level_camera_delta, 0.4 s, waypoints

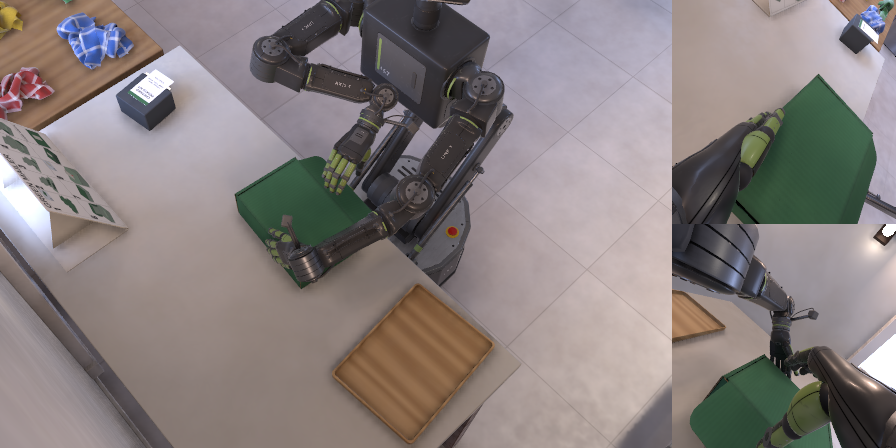R 49 1545 1018, -24 89 -38, -48 -45 -75, 96, tips 15 -12 123, 21 106 124, 4 107 126, -13 107 121, -28 104 102. L -61 1616 905, 41 52 75, 82 -57 -5, 30, tips 55 -104 75, 26 -143 97, 5 -153 102, -18 -144 97, -40 -122 87. Base. Camera 2506, 1 87 50, 100 -1 0

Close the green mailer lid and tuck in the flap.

R513566510480493512500t500500500i500500500m500501499r500500500l500500500 L500500500500500500499t500500500i500501501r500500500l500498495 B500500500
